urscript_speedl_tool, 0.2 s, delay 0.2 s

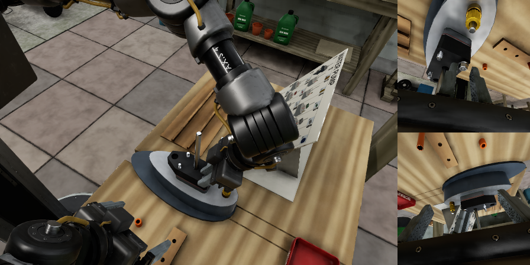R -85 476 157, 35 81 47, -80 0 60, 110. L 42 521 289, -46 88 10, -22 0 -98, 22. Base. Camera 1468, 4 77 63, 100 -5 0

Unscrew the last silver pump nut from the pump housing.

speedl(in_tool([0.000, 0.000, 0.000, 0.00, 0.00, 0.00]), a=5) # right
rq_move(0) # right
speedl(in_tool([0.002, 0.000, -0.001, 0.34, 0.00, 0.65]), a=5) # left
rq_move(204) # left
set_base([0.000, 0.000, 0.00])
